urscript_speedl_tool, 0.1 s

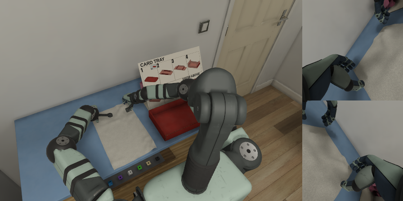R -135 857 811, -9 99 11, -63 -14 76, 45, tips 13 11 104, 18 68 105, 3 69 105, -10 69 102. L -304 858 727, -5 99 13, 33 14 -93, 45, tips 13 -11 104, 18 -69 105, 3 -69 105, -11 -69 102. Base. Camera 911, 0 71 71, 100 0 0

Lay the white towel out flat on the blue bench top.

speedl(in_tool([0.026, -0.191, -0.125, 0.00, 0.00, 0.00]), a=5) # right
rq_move(111) # right
set_thumb([0.000, 0.000, 0.000]) # right
set_index([0.000, 0.000, 0.000]) # right
set_middle([0.000, 0.000, 0.000]) # right
set_ring([0.000, 0.000, 0.000]) # right
speedl(in_tool([0.009, 0.173, -0.109, 0.00, 0.00, 0.00]), a=5) # left
rq_move(111) # left
set_thumb([0.000, 0.000, 0.000]) # left
set_index([0.000, 0.000, 0.000]) # left
set_middle([0.000, 0.000, 0.000]) # left
set_ring([0.000, 0.000, 0.000]) # left
set_base([0.000, 0.000, 0.00])
